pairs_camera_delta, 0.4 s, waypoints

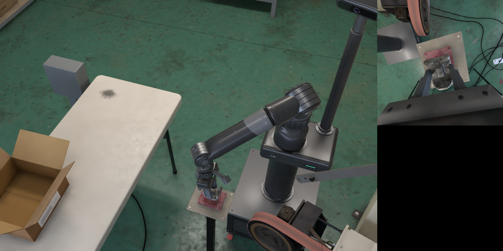R 92 258 1559, 20 69 70, -37 71 -60, 44. Camera 2324, -4 -66 -75

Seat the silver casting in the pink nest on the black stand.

position x=+0 y=+4 z=+5 rotation rx=-0.2 ry=-0.1 rz=-0.2 grip=-10
